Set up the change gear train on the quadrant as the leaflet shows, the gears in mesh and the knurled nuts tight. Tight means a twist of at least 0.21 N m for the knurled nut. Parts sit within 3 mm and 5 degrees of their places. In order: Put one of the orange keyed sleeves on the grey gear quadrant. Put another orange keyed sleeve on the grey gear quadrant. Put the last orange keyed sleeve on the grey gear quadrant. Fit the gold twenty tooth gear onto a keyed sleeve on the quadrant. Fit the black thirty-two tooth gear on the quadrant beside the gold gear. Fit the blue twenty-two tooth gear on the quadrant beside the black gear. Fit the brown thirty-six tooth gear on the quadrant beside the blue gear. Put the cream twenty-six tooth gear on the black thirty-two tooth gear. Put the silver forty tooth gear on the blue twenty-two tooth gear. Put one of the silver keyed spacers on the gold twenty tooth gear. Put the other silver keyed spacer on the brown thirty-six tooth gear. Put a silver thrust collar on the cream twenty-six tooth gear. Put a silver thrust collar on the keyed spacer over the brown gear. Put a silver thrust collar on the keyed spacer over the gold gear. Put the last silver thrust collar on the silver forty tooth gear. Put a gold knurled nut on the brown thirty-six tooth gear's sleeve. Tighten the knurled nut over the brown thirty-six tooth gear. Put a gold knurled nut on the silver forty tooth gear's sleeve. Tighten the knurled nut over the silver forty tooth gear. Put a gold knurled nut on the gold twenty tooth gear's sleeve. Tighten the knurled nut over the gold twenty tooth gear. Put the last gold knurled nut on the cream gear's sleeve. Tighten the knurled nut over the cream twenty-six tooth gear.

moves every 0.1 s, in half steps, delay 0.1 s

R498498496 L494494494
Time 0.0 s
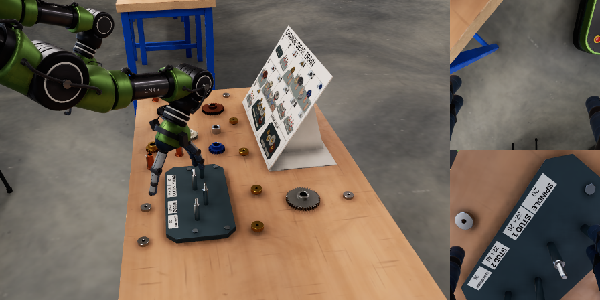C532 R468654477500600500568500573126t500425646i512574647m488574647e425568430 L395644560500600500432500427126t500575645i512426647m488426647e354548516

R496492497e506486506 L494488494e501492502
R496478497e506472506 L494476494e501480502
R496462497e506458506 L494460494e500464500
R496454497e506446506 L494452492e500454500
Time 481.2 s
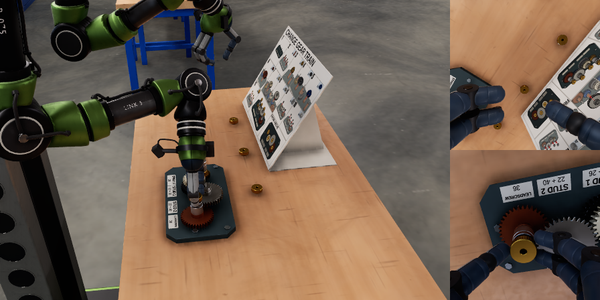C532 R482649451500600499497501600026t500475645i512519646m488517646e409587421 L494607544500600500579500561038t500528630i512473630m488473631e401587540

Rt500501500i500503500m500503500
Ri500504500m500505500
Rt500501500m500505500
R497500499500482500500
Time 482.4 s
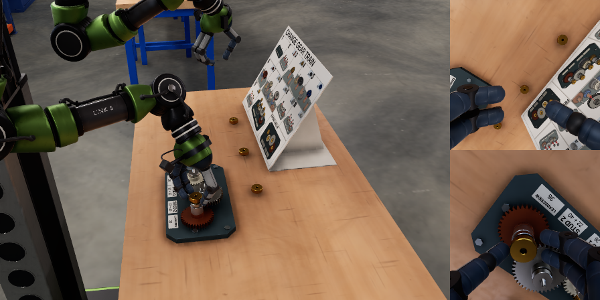C532 R482649451499600500416499554032t500475645i512524646m488524646e398583413 L494607543499600500579500561038t500528630i512473630m488473631e401587540

R500498500501382497500
R500498500503394496500
R502496499503426496500
hold
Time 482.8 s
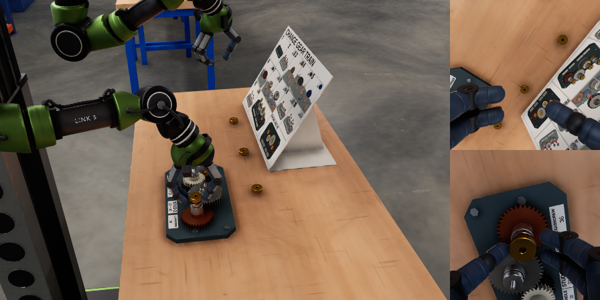C532 R481649451499600499400499494032t500475645i512524646m488524646e389580412 L494607543499600500579500561038t500528630i512473630m488473631e401587540

hold
R500498500501494497500
hold
hold
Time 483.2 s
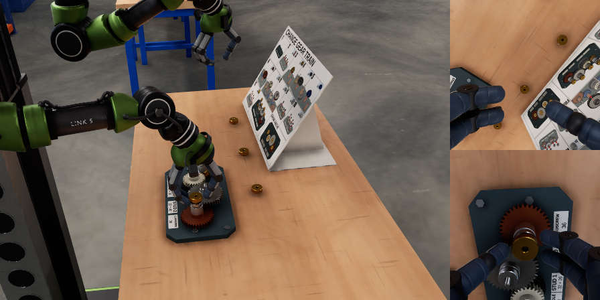C532 R482649451500600500402500483032t500475645i512524646m488524646e386580414 L494607544500600500579500561038t500528630i512473630m488473631e401587540

hold
Rt500504500i500496500m500495500
hold
Rt500504500i500496500
Rt500504500i500496500m500495500
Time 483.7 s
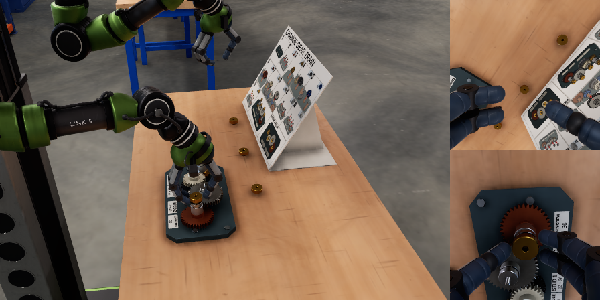C532 R482649451501600500402501482027t500478645i512522646m488521647e386580414 L494607544500600500579500561038t500528630i512473630m488473631e401587540

Rt500502500i500496500m500495500
Rt500499500i500496500m500495500
R497500499500508500500t500501500i500499500m500499500
R497500499500534500500t500507498i500497499m500497499
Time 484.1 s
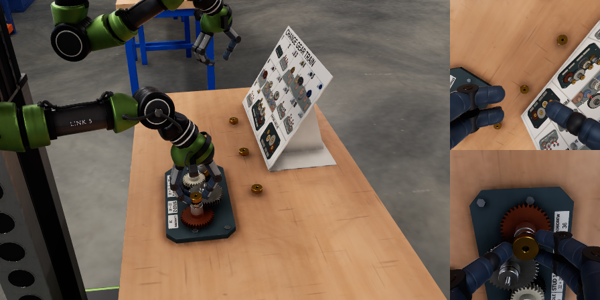C532 R482649451501600500402501482022t500479645i512519647m488517647e386580414 L494607544499600500579500561038t500528630i512473630m488473631e401587540

R500502500500564500500t500512496i500494497m500494497
R500502500500588500500t500514495i500492497m500491497
R500500500500600500500
R499500498499604498500i500492498
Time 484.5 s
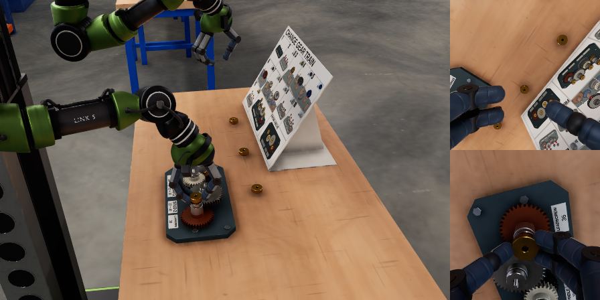C532 R482649451500600500400500508019t500480645i512517646m488515646e389580412 L494607544499600500579500561038t500528630i512473630m488473631e401587540

R497500499499606498500
R497500499499606498500
R497500499498606501500
R498500501498606501500
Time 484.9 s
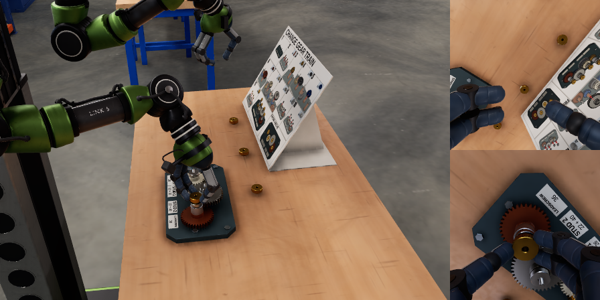C532 R482649451501600501420500561019t500480645i512517646m488515646e397583413 L494607543499600500579500561038t500528630i512473630m488473631e401587540

R496500502498606501500
R496500502498604501500
R496500502498596501500
R496500502498570501500
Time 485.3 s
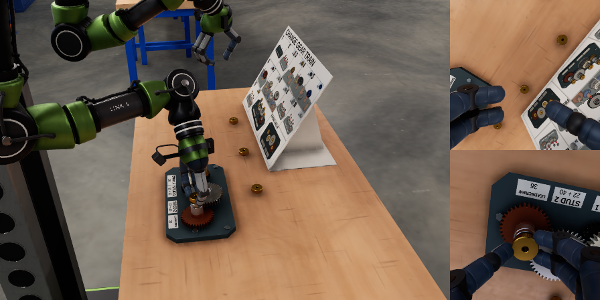C532 R482649451501600500466500594018t500480645i512517646m488515646e405586418 L494607543499600500579500561038t500528630i512473630m488473631e401587540

hold
hold
hold
hold
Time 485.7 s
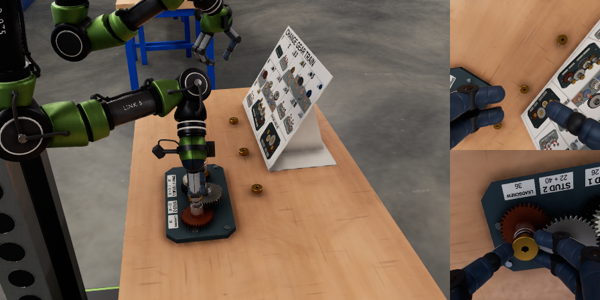C532 R482649451501600499496501600018t500480645i512517646m488515646e409587421 L494607543499600500579500561038t500528630i512473630m488473631e401587540

R496500502
Rt500509497i500494498m500495498
Rt500503499i500498499m500499499
Rt500499500i500501500m500501500
Rt500498500i500502500m500502500
Rt500497500i500504500m500504500
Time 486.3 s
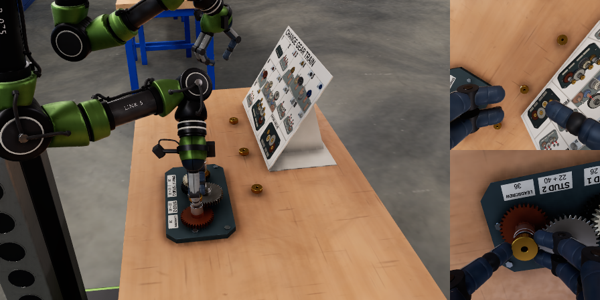C532 R482649451500600499497501600021t500479645i512518646m488516646e409587422 L494607544499600500579500561038t500528630i512473630m488473631e401587540

Rt500497500i500505500m500505500
Rt500497500
Rm500503500
R497498499500492500500t500499500i500502500m500504500
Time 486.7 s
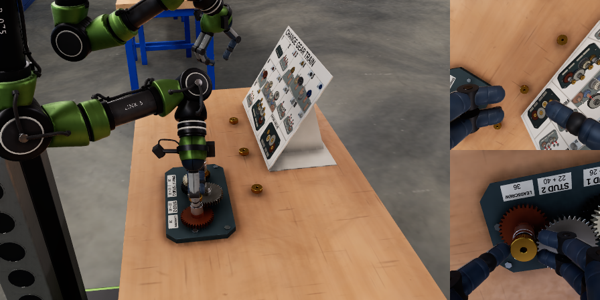C532 R482649451500600499496501600029t500475645i512523646m488520646e409587422 L494607544499600500579500561038t500528630i512473630m488473631e401587540

R498498501500458500500
R498500501500422500500
R498500501500394500500
R497498499500382500500
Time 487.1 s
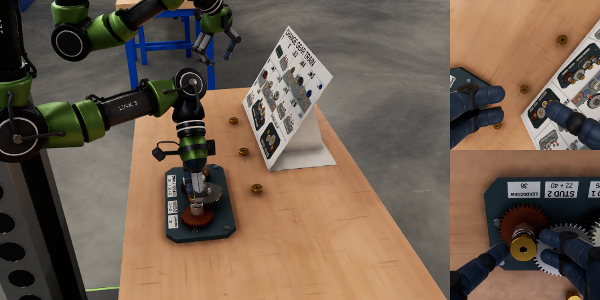C532 R482649451500600499472501596032t500474645i512524646m488524646e407586420 L494608544499600500579500561038t500528630i512473630m488473631e401587540

R497498499502376499500
R496498497502376499500
R499498498501374497500
R499496498501376497500
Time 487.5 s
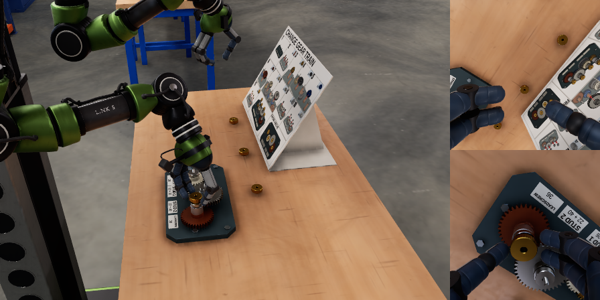C532 R482649451499600500419499558032t500474645i512524646m488524646e399584414 L494607543499600500579500561038t500528630i512473630m488473631e401587540

R499498498501380497500
R497498499501388497500
R500496500503416496500
R503496501
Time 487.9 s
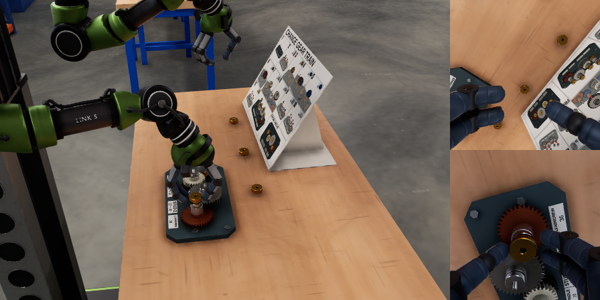C532 R481649451498600499400498497032t500474645i512524646m488524646e389581412 L494607543499600500579500561038t500528630i512473630m488473631e401587540

R502498499503478496500
hold
hold
hold
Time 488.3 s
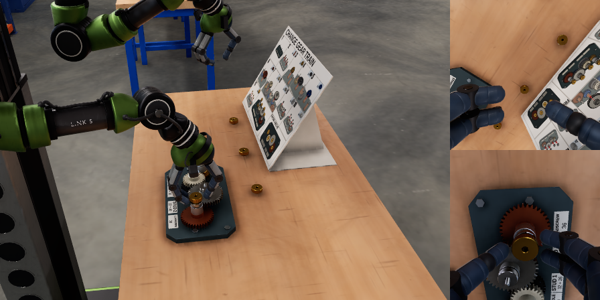C532 R482649451500600500402500482032t500474645i512524646m488524646e386580414 L494607544500600500579500561038t500528630i512473630m488473631e401587540

hold
Rt500502500i500499500m500499500
Rt500504500i500496500m500496500
hold
Rt500504500i500496500m500496500
Rt500504500i500496500m500496500
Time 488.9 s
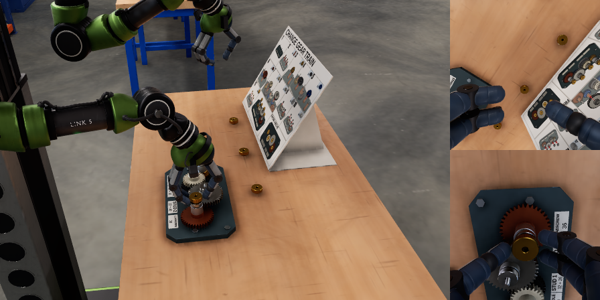C532 R482649451500600500402500482027t500478645i512521646m488521646e386580414 L494607544500600500579500561038t500528630i512473630m488473631e401587540

Rt500499500
Rt500499500i500496500m500496500
Ri500501500m500496500
R498498501500502500500
R498500501500526500500t500504499i500498499m500499499
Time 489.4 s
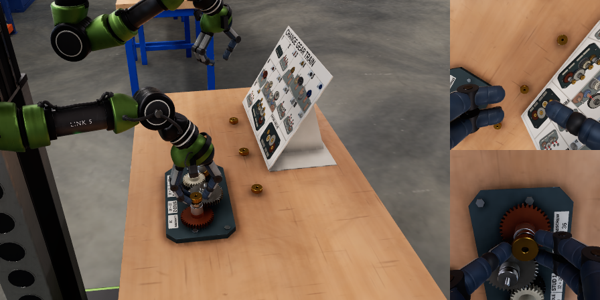C532 R482649451500600500402500482023t500478645i512518646m488517646e386580414 L494607544500600500579500561038t500528630i512473630m488473631e401587540

R501500502500556500500t500509497i500494498m500496498
R501500502500582500500t500506498i500495499m500498499
R500500500499596498500t500506498m500498499
R500498500499602498500t500506498i500495499m500497499
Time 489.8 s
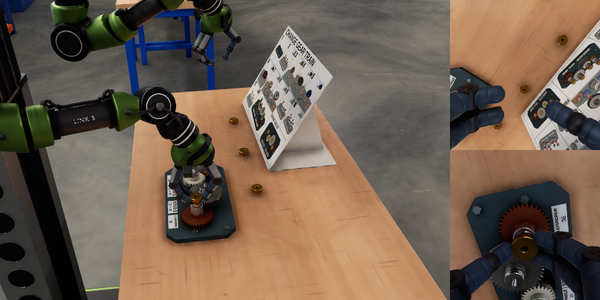C532 R482649451500600501400500505020t500479645i512518646m488516646e388580412 L494607544500600500579500561038t500528630i512473630m488473631e401587540

R500498500497606499500t500508498m500496499
R498498501497606499500t500509497i500494498m500495498
R498498501497606499500m500495499
R496498502499604498500t500510497i500493498
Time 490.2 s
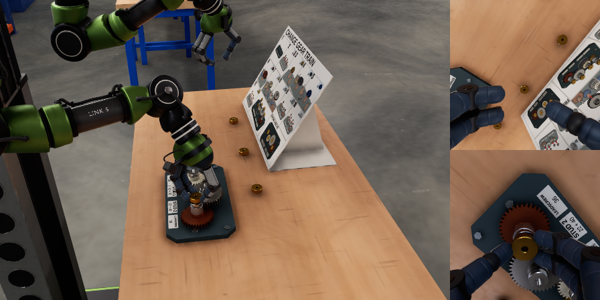C532 R482649451500600500418500557019t500480645i512517646m488515645e397583413 L494607543499600500579500561038t500528630i512473630m488473631e401587540

R496498500500604500500t500511496i500492497m500494498
R496498500500604500500
R496498500498604501500
R496498502498580501500
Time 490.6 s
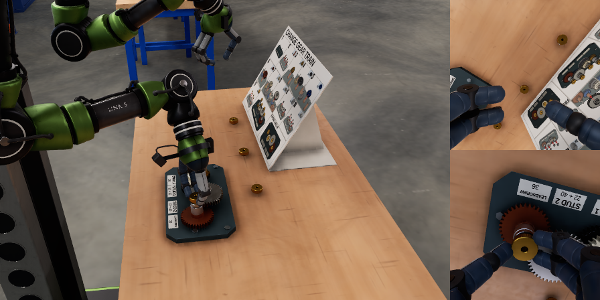C532 R482649451501600500462500592019t500480645i512517646m488515645e404586418 L494607543499600500579500561038t500528630i512473630m488473631e401587540

R496498502499548503500
hold
hold
hold
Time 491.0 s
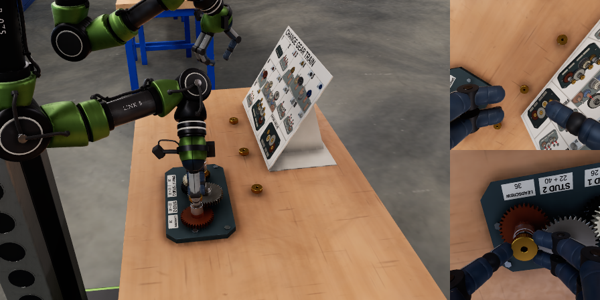C532 R482649451501600499495501600019t500480645i512516645m488514645e409587421 L494608543499600500579500561038t500528630i512473630m488473631e401587540

hold
Rt500507498i500495499m500497499
Rt500501500i500499500m500499500
Rt500499500i500501500m500501500
Rt500498500i500503500m500503500
Rt500497500i500504500m500504500
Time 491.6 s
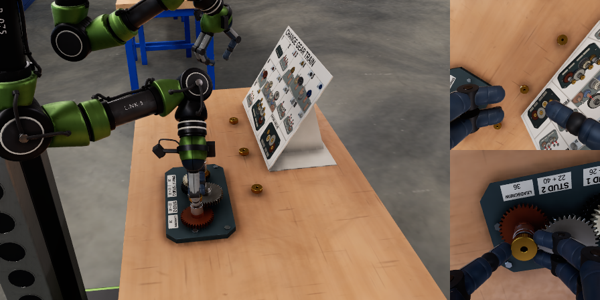C532 R482649451500600499497501600022t500478645i512517646m488515646e409587422 L494607544499600500579500561038t500528630i512473630m488473631e401587540

hold
hold
Ri500502500m500504500
R499498498500486500500i500503500m500505500
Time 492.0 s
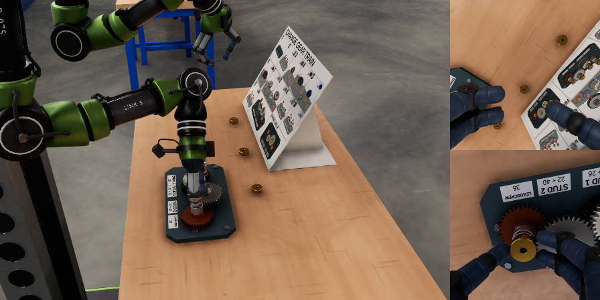C532 R482649451500600500496500600028t500475645i512521646m488519646e409587422 L494607544499600500579500561038t500528630i512473630m488473631e401587540

R497500499500452500500
R497500499500416500500m500503500
R497500499500390500500m500502501
R497500499499380498500i500501501
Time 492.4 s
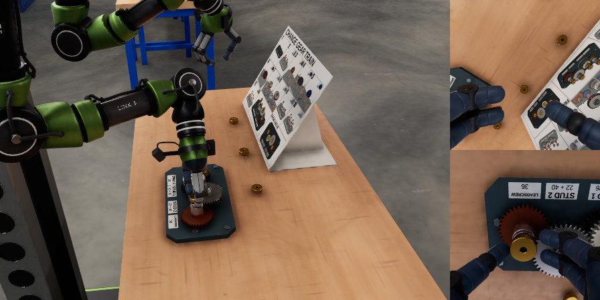C532 R482649451499600500469500595031t500475645i512524646m488524646e407586420 L494608544499600500579500561038t500528630i512473630m488473631e401587540

R497498499501376497500
R497498499501376497500t500499500
R497498499501374497500
R497500499501376497500
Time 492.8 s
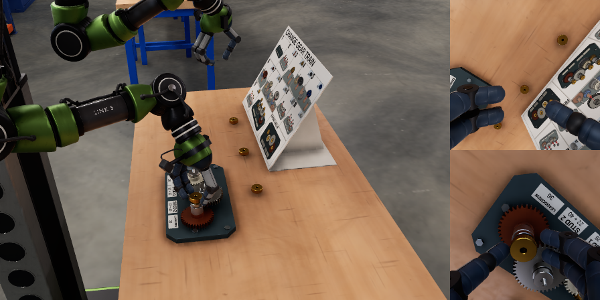C532 R482649451499600500417499555033t500475645i512525647m488525647e398583413 L494607543499600500579500561038t500528630i512473630m488473631e401587540

R497500499501380497500
R500500500503392496500
R503498501503424496500
hold
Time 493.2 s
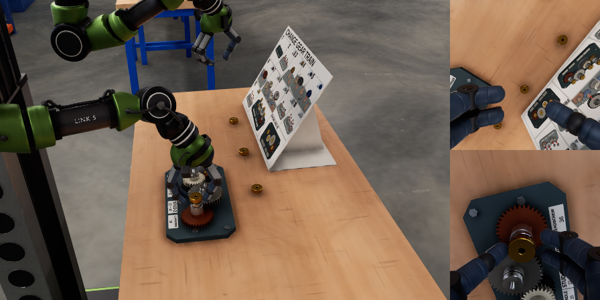C532 R481650451499600499400499495033t500474645i512525647m488525647e388580412 L494607543499600500579500561038t500528630i512473630m488473631e401587540

R502498499501482497500
hold
hold
hold
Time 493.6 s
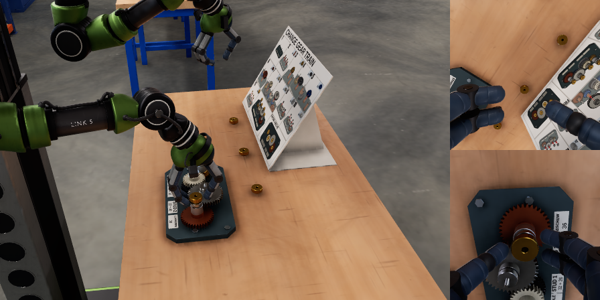C532 R482649451500600500402500483033t500474645i512525647m488525647e386580414 L494607544500600500579500561038t500528630i512473630m488473631e401587540

hold
Rt500504500i500495500m500496500
Ri500494500m500495500
Rt500504500i500494500m500495500
Rt500504500i500494500m500495500
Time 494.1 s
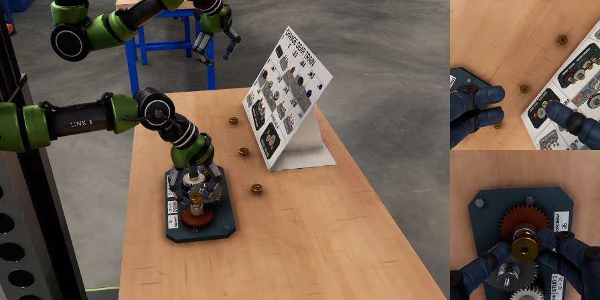C532 R482649451500600500402500482026t500477645i512520647m488521647e386580414 L494607544500600500579500561038t500528630i512473630m488473631e401587540

Rt500504500i500494500m500495500
Rt500499500i500499499m500495500
R498500501500504500500i500499499m500495500
R498500501500532500500t500502500i500497499m500499500
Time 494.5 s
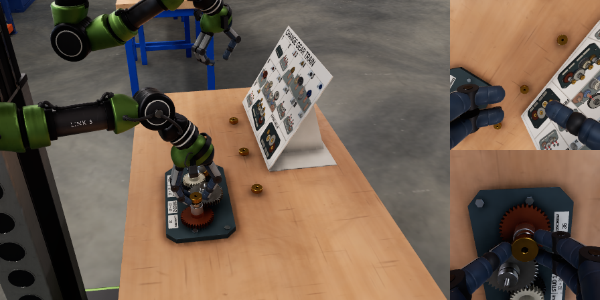C532 R482649451500600500402500483022t500478646i512518647m488517647e386580414 L494607544500600500579500561038t500528630i512473630m488473631e401587540

R498500501500562500500t500508498i500493498m500497498
R500500500500586500500t500512496i500491497m500494497
R500500500499598498500t500509497i500494498m500496498
R500498500499604498500t500510497i500493498m500496499
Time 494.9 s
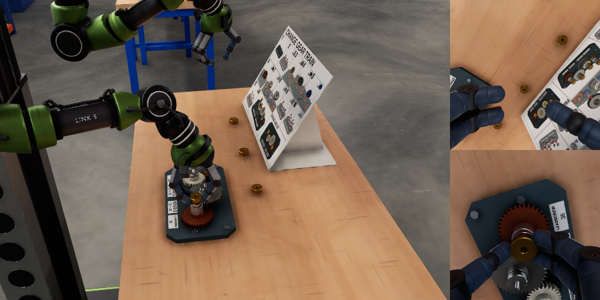C532 R481649451499600500401499514019t500479645i512516646m488514646e389580412 L494607544499600500579500561038t500528630i512473630m488473631e401587540

R497498499499606498500t500511497i500492498m500495499
R497498499499606498500t500510497i500493498
R497500499499606498500m500495498
R497498499497604499500t500512496i500491497m500494498
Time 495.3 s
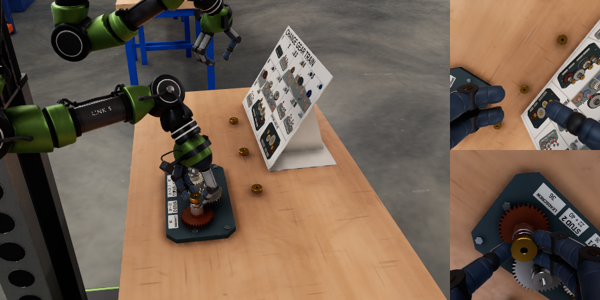C532 R482649451500600501424500565019t500479645i512516647m488514646e397583413 L494608544499600500579500561038t500528630i512473630m488473631e401587540

R497498499498604501500t500513495i500490497m500493497
R497498499498604501500t500514495
R497500499498600501500
R496500500498572501500
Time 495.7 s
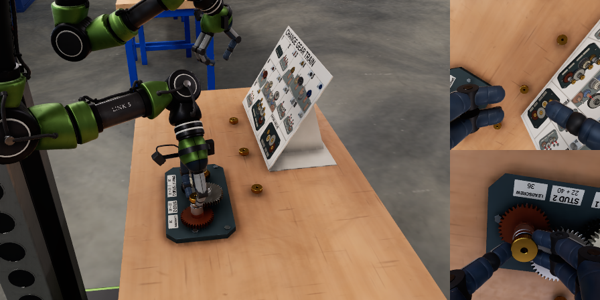C532 R482650451501600500472500596018t500479645i512516647m488514646e405586418 L494608544499600500579500561038t500528630i512473630m488473631e401587540

R496498500498542501500
Rt500512496i500491497m500494498
Rt500513495i500490496m500493497
hold
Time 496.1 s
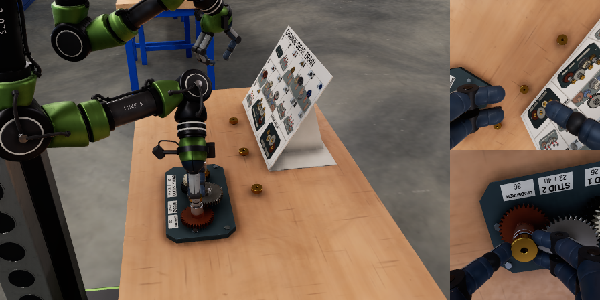C532 R482649451501600499496501600019t500479645i512516647m488514646e409587421 L494608543499600500579500561038t500528630i512473630m488473631e401587540

hold
Rt500510497i500492498m500495499
Rt500503499i500497499m500498499
Rt500499500i500501500m500501500
Rt500498500i500502500m500502500
Rt500497500i500503500m500503500
Rt500496500i500504500m500504500
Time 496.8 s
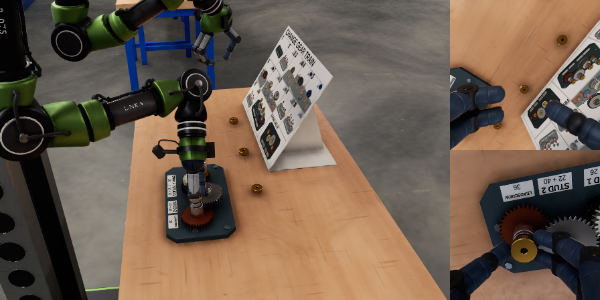C532 R482649451500600499497501600023t500477645i512518647m488516646e409587422 L494607544499600500579500561038t500528630i512473630m488473631e401587540

Rt500495500i500506500m500508500
Rt500498500
Rt500501500
Ri500502500
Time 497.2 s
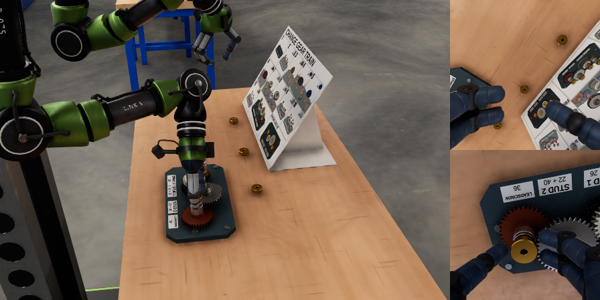C532 R482649451500600499496501600033t500473645i512523647m488523646e409587422 L494607544499600500579500561038t500528630i512473630m488473631e401587540

R497500499500494500500t500501500
R499500498500462500500
R499500498500426500500
R499500498502396499500
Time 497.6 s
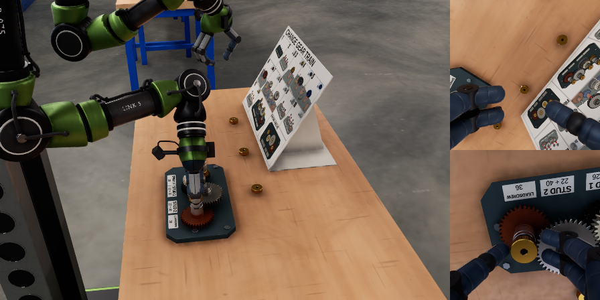C532 R482650451500600499487501599033t500475645i512525647m488525646e409587421 L494608544499600500579500561038t500528630i512473630m488473631e401587540

R497498499502382499500
R497498499500376500500
R497498499499374498500
R497496499501374497500
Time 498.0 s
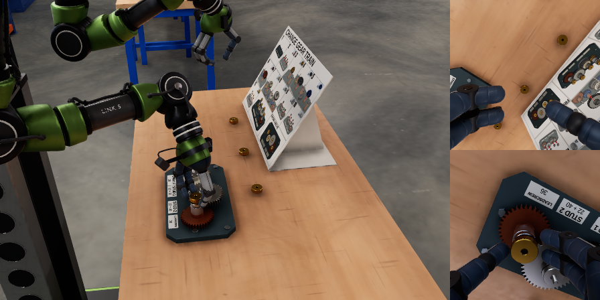C532 R482650451499600500431500572033t500475645i512525647m488525646e401585415 L494607544499600500579500561038t500528630i512473630m488473631e401587540

R497496499501376497500
R497496499501380497500
R500498500503386496500
R502496499503412496500
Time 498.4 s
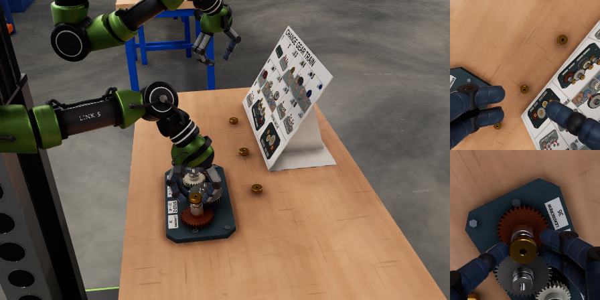C532 R481650451498600499401499513033t500475645i512525647m488525646e391581412 L494607543499600500579500561038t500528630i512473630m488473631e401587540

R504496500
hold
R500500500501492497500
hold
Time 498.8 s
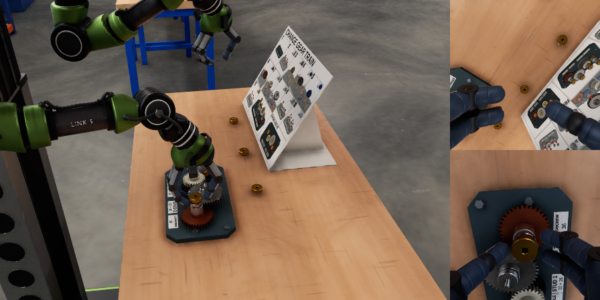C532 R482649451500600500401500483033t500474645i512525647m488525646e386580414 L494607544500600500579500561038t500528630i512473630m488473631e401587540

hold
Rt500501500i500498499m500499500
Rt500505500i500494499m500496500
Ri500495500
Rt500505500i500496500m500496500
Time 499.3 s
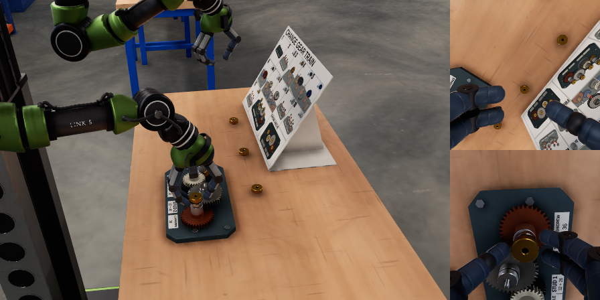C532 R482649451501600500402501483030t500476645i512523646m488524646e386580414 L494607543500600500579500561038t500528630i512473630m488473631e401587540

Rt500499500i500496500m500496500
Rt500499500i500495500m500496500
Rm500496500
Ri500501500m500496500
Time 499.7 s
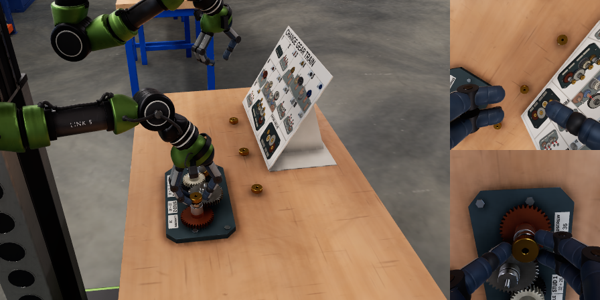C532 R482649451501600500402501483023t500477646i512518647m488518646e386580414 L494607544499600500579500561038t500528630i512473630m488473631e401587540

Rm500496500
R498498501500522500500i500499500m500501500
R498498501500552500500t500506498i500494499m500497499
R499500503500580500500t500509497i500492498m500495498
R500500500500596500500t500506498i500495498m500496499
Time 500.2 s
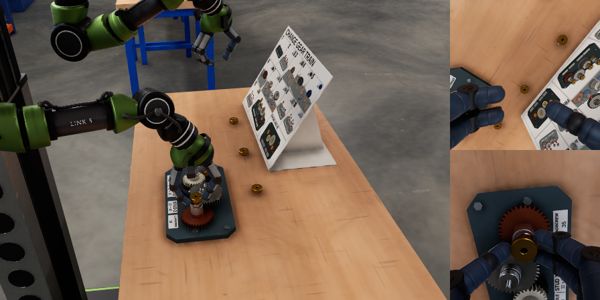C532 R481649451500600500400500492022t500477645i512517647m488517646e387580413 L494607544500600500579500561038t500528630i512473630m488473631e401587540

R500500500499602498500t500507498
R500498500499606498500t500508498i500495498m500497499
R498498501499606498500t500509497i500494498m500496498
R498498501499606498500
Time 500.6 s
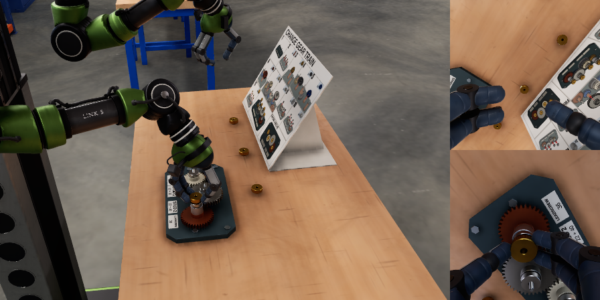C532 R482649451500600500410500543020t500478645i512516646m488515646e394582412 L494607544499600500579500561038t500528630i512473630m488473631e401587540

R498498501497604499500
R497498499498604501500t500509497i500493498m500495499
R497498499498604501500t500510497i500492498
R496498502500604500500t500508498i500494498m500496499
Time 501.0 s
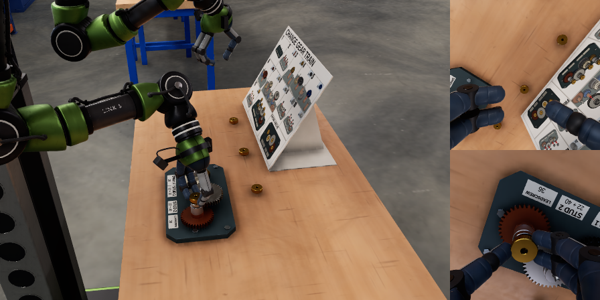C532 R482650451501600500448500585019t500479645i512516646m488515645e402585416 L494608543499600500579500561038t500528630i512473630m488473631e401587540

R496498502498582501500
R496498502498550501500i500494498
Rt500510497i500493498m500495498
Rt500512496i500492497m500494498
